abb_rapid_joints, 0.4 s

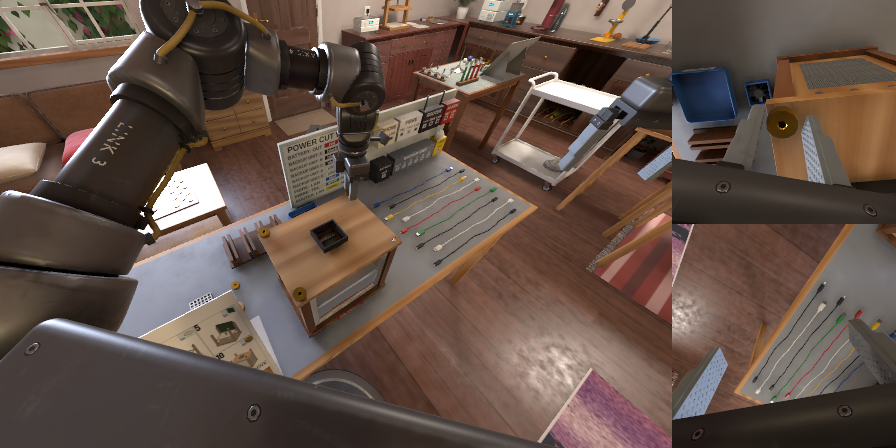R joints 142 33 -132 89 -84 41 132, 521 -360 1232, 0 0 -100, 0 100 0, 110. L joints 112 3 -118 76 -69 28 -81, 589 73 1041, 0 0 -100, -90 -44 0, 35. Torso joints 763. Base. Head 12 50. Camera 126 16 1454, 63 13 -77, 21 -98 0
T_ROB_R: MoveAbsJ [142.1,33.2,-131.6,89.0,-84.4,41.4,131.9], vmax, fine, tool0;
T_ROB_R: g_MoveTo 110.0;
T_ROB_L: MoveAbsJ [112.0,2.6,-117.9,75.8,-69.1,27.7,-81.0], vmax, fine, tool0;
T_ROB_L: g_MoveTo 35.0;
Set_torso [763.0];
Set_base [0.0,0.0,0.0];
Set_head [11.9,50.1];

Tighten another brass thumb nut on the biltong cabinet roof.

T_ROB_R: MoveAbsJ [142.1,33.2,-131.6,89.1,-84.4,41.4,132.0], vmax, fine, tool0;
T_ROB_L: MoveAbsJ [111.0,3.0,-115.8,75.1,-71.4,26.4,-29.4], vmax, fine, tool0;
